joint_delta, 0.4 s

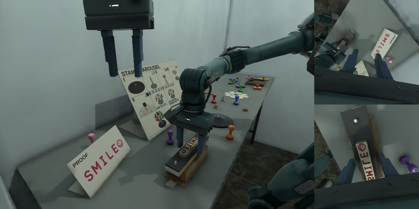R joints 72 -8 -87 67 -108 88 2, 435 119 67, 0 0 -100, 96 -29 0, 56. L joints 108 38 -93 71 -79 102 -44, 549 260 321, 0 -1 -100, 98 21 0, 40. Torso joints 430. Base. Camera 373 534 374, 35 -86 -37, -93 -37 -2

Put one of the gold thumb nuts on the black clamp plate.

R537573533619532553559484 L499499500501500499507505
